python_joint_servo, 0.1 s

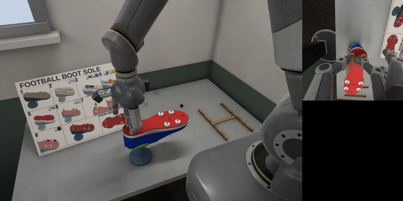R joints -25 17 9 127 -15 42 23, 409 221 199, 0 0 -100, 100 4 0, 8, tips 0 -18 175, 30 95 176, 0 13 178, -30 100 175. Torso joints 805. Base. Camera -78 331 656, 76 -28 -59, -36 -93 -2
arm.servo_j([-0.428, 0.300, 0.151, 2.213, -0.268, 0.740, 0.405])
arm.gripper.move(0.008)
arm.move_thumb(0.000, -0.018, 0.175)
arm.move_index(0.030, 0.095, 0.176)
arm.move_middle(0.000, 0.013, 0.178)
arm.move_ring(-0.030, 0.100, 0.175)
torso.move(0.805)
base.move(0.000, 0.000, 0.000)

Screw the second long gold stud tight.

arm.servo_j([-0.518, 0.294, 0.059, 2.219, -0.220, 0.726, 0.837])
arm.gripper.move(0.000)
arm.move_thumb(0.000, -0.009, 0.172)
arm.move_middle(0.000, 0.001, 0.172)
arm.move_ring(-0.030, 0.099, 0.175)
